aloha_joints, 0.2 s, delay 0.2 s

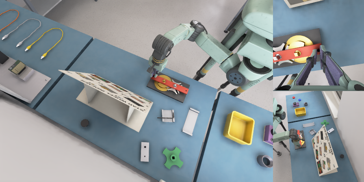R joints 110 92 -67 105 -81 111 0, 464 -401 63, 1 1 -100, -5 -100 -1, 8. Torso joints 572. Base. Camera 882 -254 776, -34 -22 -92, -58 82 2
[1.925, 1.611, -1.164, 1.828, -1.412, 1.942, -0.009, 0.07, 0.572, 0.000, 0.000, 0.000]

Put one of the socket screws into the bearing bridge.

[1.932, 1.631, -1.182, 1.835, -1.395, 1.922, 0.318, 0.06, 0.572, 0.000, 0.000, 0.000]
